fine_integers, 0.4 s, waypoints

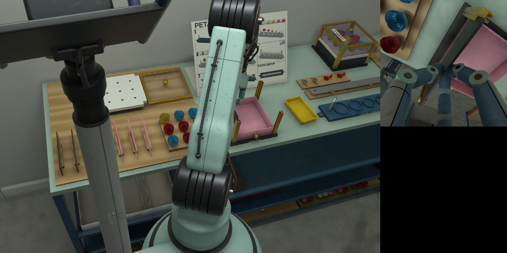R 380 -278 136, -4 4 -100, -3 -100 -4, 0, tips 0 -8 147, 5 5 146, -5 5 146. Base. Camera -405 216 1030, 60 -27 -75, -33 -94 7
38021,-27786,13610,-31024,391,620,0,0,-776,14671,492,523,14589,-523,521,14579,0,0,0

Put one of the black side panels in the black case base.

38046,-27872,12532,-31042,399,543,2183,0,1425,13273,-1782,-1016,12611,1819,-1070,12600,6,9,0
